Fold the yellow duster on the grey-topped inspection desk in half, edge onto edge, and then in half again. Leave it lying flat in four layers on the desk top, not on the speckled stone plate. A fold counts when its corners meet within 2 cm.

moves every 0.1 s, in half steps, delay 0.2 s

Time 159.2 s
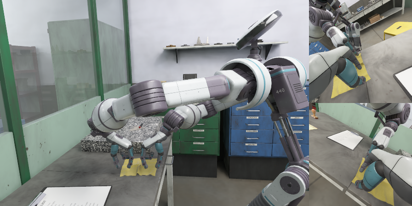C511 R489635502497598481400497499019t522530653i523584654m509555593e584592607 L455633504502600492400502502016t521468653i523417655m509446593e491539435

R493528497t500501500i500499500e507522485 L505526497t500499500i500501500
R496522501t500505499i501495499m500500498e504510495 L502522499t500496499i500504499m500500499
R500520500t500501500i500499500m500499500 L503520500t500499500i500500501m500499500
R500512500t500503500i500498500m500500499 L500514500i500499500
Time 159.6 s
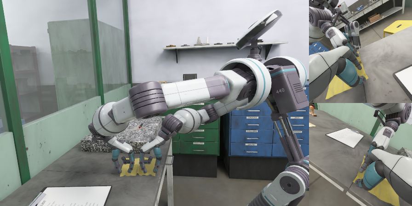C511 R488640501498598480400498500014t522533653i523582655m509555593e586597604 L455639503502600491400502502013t521466653i523419655m509446593e491540436

R500512500t500506499i500495499m500500497 L500510500m500500501
Rt500508498i501492498m500499496 Li500499500
Rt500497501i500503501m500500502 L499510498499500498500
R496512501t499494502m500500503 Lt499501500
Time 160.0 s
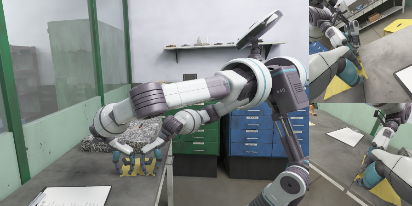C511 R488642501498598480400498500004t522540652i524575653m509554590e587598603 L456640503501600492400501502012t522465653i523419655m509446593e491541436

Rt499491502
Rt498491502 Lt499502500
Rt498490502i499501500
Rt499495502i500498500 Lt499500500i500502500
Rt499500501i500495500 Lt500497500i501505500
Rt499501501
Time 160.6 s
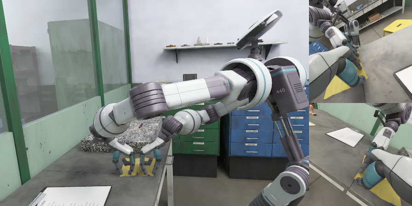C511 R488642501497598480400497500007t522540652i523581655m509554593e587598603 L456640503501600491400501502012t521465653i523419655m509446593e491541436

Rt499502501i500494500 Li500505500
Rt499502501i501494500 Lt500497500i500505500
Rt500503500i501494500 Li500505500
Rt500504500i501494500 Lt500497500i501505500
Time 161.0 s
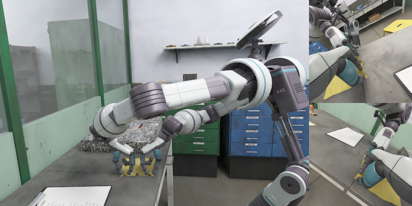C511 R488641501498598480400498500002t522542653i524575655m509554593e587598603 L456640503501600491400501502007t522462653i524424655m509446593e491541436

Rt499505500i500494500 L497510500t500497500i501505500
Ri500494500 Li501505500
Rt499506500i501494499 Lt499497500i500505500
Rt499508499i501494498 Lt499497501i500505500
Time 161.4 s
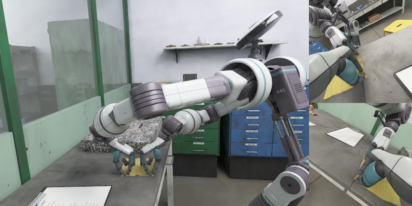C511 R488641501498598480400498500000t522543654i524568656m509554593e586598603 L456640503501600491400501502000t522459653i525430655m509446593e491541436

Rt500509499 Li500505499
Lt500496501i501505499
Rt500509497i500497499 Lt500495500
Rt500514495i501492497m500500496 Lt499497499i500502499
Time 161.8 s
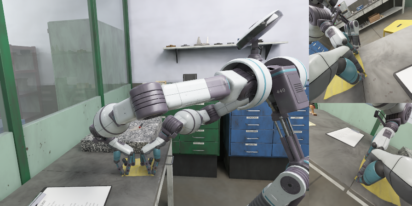C511 R488641501498598480400498500000t522545655i526560654m509554593e586598603 L456640503501600491400501502000t522456653i525435655m509446593e491541436

Rt501518494i502489496 Lt500492497i501508497m500500498
Rm500500496 Lt500487496i502513495m500501496
Rm500500496 Lt501486496i503515495
Rm500500496 Lm500500496
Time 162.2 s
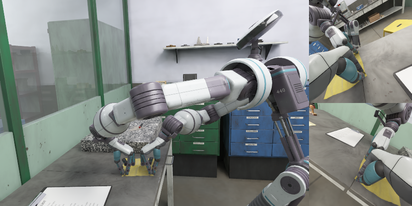C511 R488641501498598480400498500000t521545654i526559653m509554589e586598603 L456640503501600491400501502000t522454653i525434655m509446592e491541436

Rm500500496 Lm500500496
R492514503m500500496 L499510498m500500496
Rm500500496 L499510498m500500496
R492514503m500500496 L502510499m500500496
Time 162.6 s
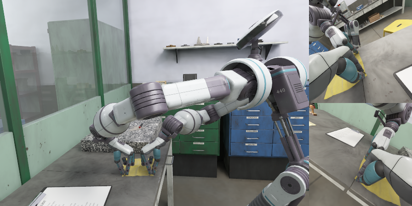C511 R488641501498598480400498500000t521545654i526559653m509554584e586598603 L456640503501600491400501502000t522454654i526435655m509446587e491541436

R492514503m500501497 Lm500500496
Rm500501498 L502510499m500500496
R493514500 Lm500499497
L502510499
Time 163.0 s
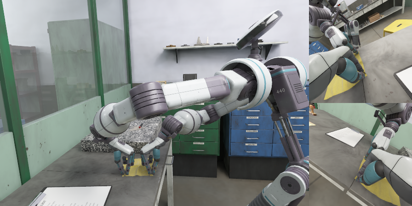C511 R488641501498598480400498500000t521545654i526559654m509555580e586598603 L456640503501600491400501502000t523454654i526435655m509446582e491541436

R494514502 Lm500498499
hold
hold
hold
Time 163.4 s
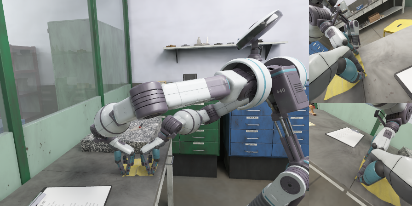C511 R487641501498598480400498500000t521546654i526560654m509556579e586598603 L457640503501600491400501502000t523454654i526435655m509444579e491540436

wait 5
R495508503 L499504498
R495500503 L499498498
R496492501 L499494498
R497482500 L500490500
R500478500t502515496i502491497 L500490500
R503482500t502511497i501494498 L500492500
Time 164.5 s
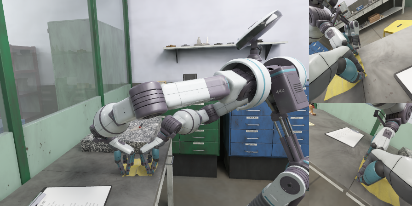C511 R486641501498598481400498500000t520546654i526560654m509556579e586598603 L456640503502600491400502502000t523454654i526435655m509444579e491540436

R502492499t501510497i500495498
Rt501512497i500493498
Rt502513496i501492497 L500502500
R500500500t502514496i502491497
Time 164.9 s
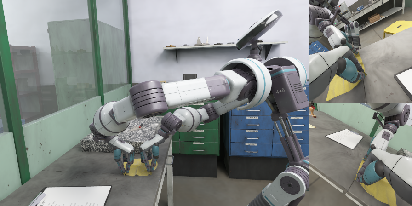C511 R487637501497598480400497500000t520546654i526561654m509556579e585596604 L456638503502600491400502502000t523454654i526435655m509444579e491539435

Rt502515496i502489496
Rt502515495i502487495
hold
hold
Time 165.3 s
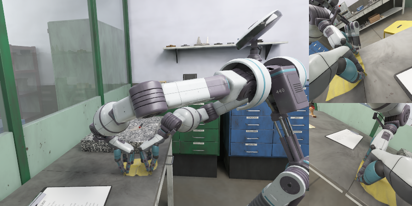C511 R486637501497598480400497500000t520547654i526561654m509556579e585596604 L457638503502600491400502502000t523454654i526435655m509444579e491539435

hold
hold
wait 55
R497498502503500498500t503514495i502492497 L498500501500500493500
R494494502t502504498i499505501m500499505 L497500500499500486500
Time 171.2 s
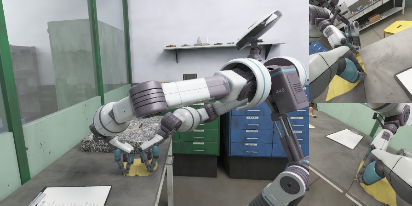C511 R486637501497598480400497500000t520546654i526560654m509556579e585596604 L457638503502600491400502502000t523454654i526435655m509444579e491539435

R491492501503500498500t501490499i497519502m500499511
R490496503t501486499i496525501m499501510 L497504500499500496500
R491496501t501486500i497521500m499501508
R493498500m500500503e501504494 L501502502
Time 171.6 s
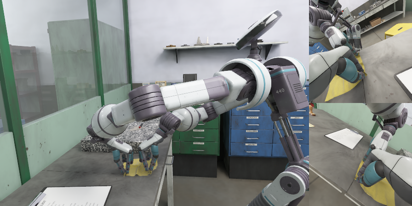C511 R485636502499598482400499500000t521542653i524569656m509554587e584594603 L456638503508599491400509502000t523454654i526435655m509444579e490543437

R493498500m500500502
Rm500499501 L500504500
R496502501m500499501
R497504500
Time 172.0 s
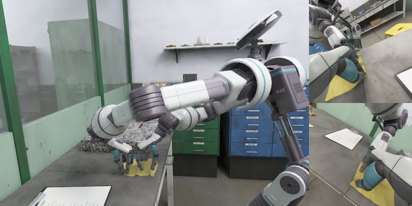C511 R484636502499598482400499500018t522531653i522585655m508555592e583594602 L456639503508599491400509502000t523454654i526435655m509444579e490543437

R497508500 L500500500
R500514500
R500518500
R501520502
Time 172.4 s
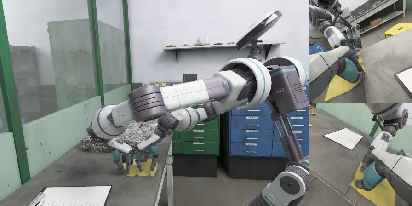C511 R483638502499598482400499500018t522531653i522585655m509554593e583594601 L456639503508599491400509502000t523454654i526435655m509444579e490543437

R503518500
R506516501
R504512499
R503510500
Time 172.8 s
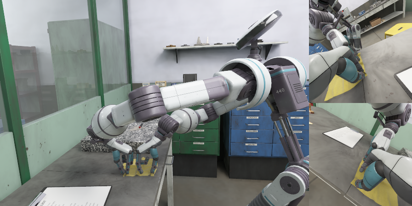C511 R484641502499598482400499500018t522531653i522585655m509554593e584596601 L456639503508599491400509502000t523454654i526435655m509444579e490543437

R502512499
R500514500
Rt500497501
R498514501
hold
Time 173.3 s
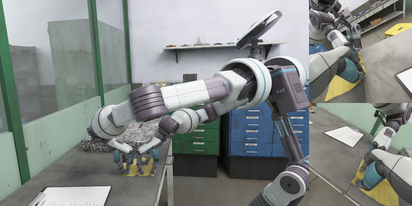C511 R484641502499598482400499500016t521533653i522585655m509554593e584596601 L457639503508599491400508502000t523454654i526435655m509444579e490543437

Rt500496501
hold
Rt500495501
L497502500
hold
Rt499494501
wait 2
Rt500501501i501495500
Rt500504500i501494500
Ri501494500
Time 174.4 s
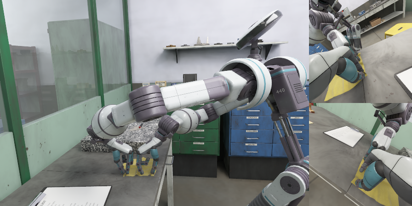C511 R484641502500598482400500500017t522532653i522585655m509554593e584596601 L456639503508599491400509502000t523454654i526435655m509444579e490543437

Rt500505500i501494500
Ri501494500
Rt499504500i500494500
Rt499504500i500494500
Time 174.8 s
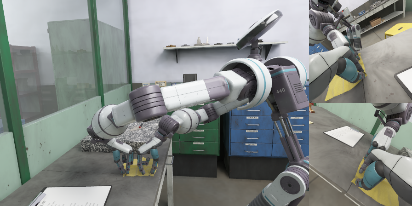C511 R485641502500598482400500499010t522535653i524578655m509554593e584596601 L457639503508599491400508502000t523454654i526435655m509444579e490543437

Rt499504500i500494500
Rt499504500i501494500
Rt499504500i501493499
Rt499504500i501493499
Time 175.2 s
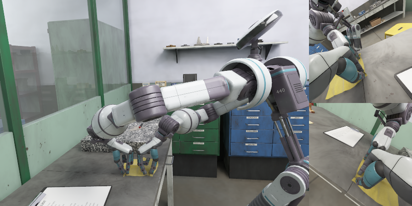C511 R484641502500598482400500500001t522541653i524570656m509554593e584596601 L457639503508599491400508502000t523454654i526435655m509444579e490543437

R498514501t499504500i501494499
Rt499503500i501496499
Rt499499500i500499500
Rt499504499i501495498m500500499
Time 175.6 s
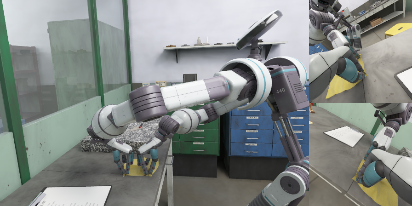C511 R484642502499598482400499500000t523545653i525564655m509554593e584596601 L457639503508599491400508502000t523454654i526435655m509444579e490543437

Rt500508498i502490497m500500496
Rt500512497i502488496
Ri501490496m500500496
Rt500513496m500500496
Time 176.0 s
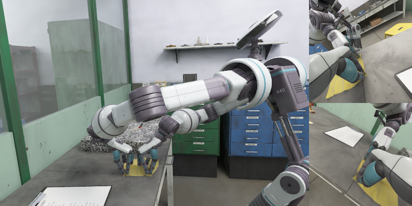C511 R484642502499598482400499500000t523546653i526560654m509554590e584596601 L456639503508599491400508502000t523454654i526435655m509444579e490543437

R498514501501500502500m500500496
Ri502490496m500500496 L500502500
Rm500500496 L503502500
Rm500500496
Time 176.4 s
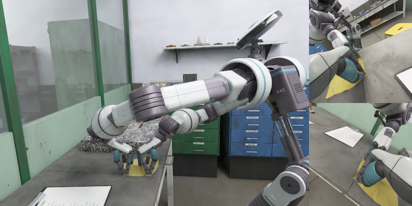C511 R484641501499598482400499500000t522546653i526560654m509554586e584596601 L456639503508599491400508502000t523454654i526435655m509444579e490543437

Rm500500496 L502502499
Rm500501497 L502502499
L503502500
Rm500501499
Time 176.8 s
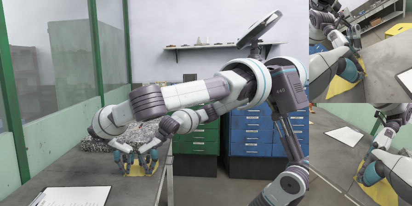C511 R484641501499598482400499499000t522546653i526559653m509554581e584596601 L457639503508599491400508502000t523454654i526435655m509444579e490543437

L503502500
hold
L502500499
hold
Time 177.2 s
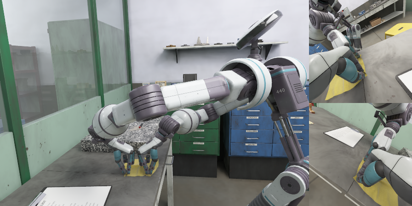C511 R484641501499598482400499499000t522546653i526559653m509556579e584596601 L458639503508599491400508502000t523454654i526435655m509444579e490543437

hold
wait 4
R498506504t501511497i501493497m500500501
R498496504t500505498i499502500m500499506
R498490501t500497500i498510502m500499511
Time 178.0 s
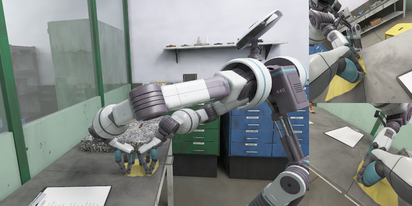C511 R484641502499598483400499499000t522545653i526559653m509556579e584596601 L458639503508599491400508502000t523454654i526435655m509444579e490542437

R500484500t500495500i497516502m500501509
R502486499i498516502m500500508
Ri498514501
R500500500i500505499 L500502500
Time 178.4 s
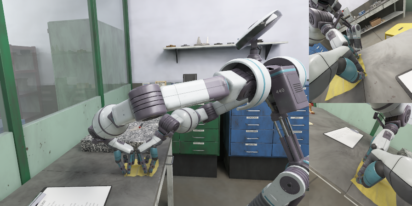C511 R484639502498598483400498500002t521541653i524572656m509555590e584595602 L458639503508599491400509502000t523454654i526435655m509444579e490542437

hold
R498504501i500499499e503508498
hold
hold
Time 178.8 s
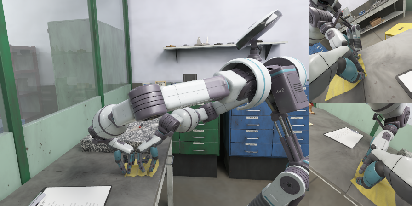C511 R484639502498598483400498500005t522540653i524576655m509554593e584595602 L458639503508599491400509502000t523454654i526435655m509444579e490542437

hold
hold
R502502496498498501500
R504502492497498502500
R504504492
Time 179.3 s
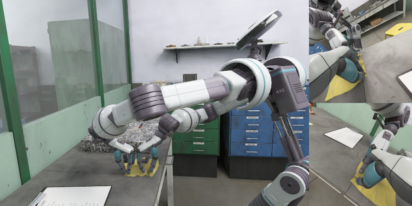C511 R484639502498598483400498500005t522540653i524577655m509554593e584596602 L458639503508599491400509502000t523454654i526435655m509444579e490542437

R503506490
R501512494
R500514497
R500514500
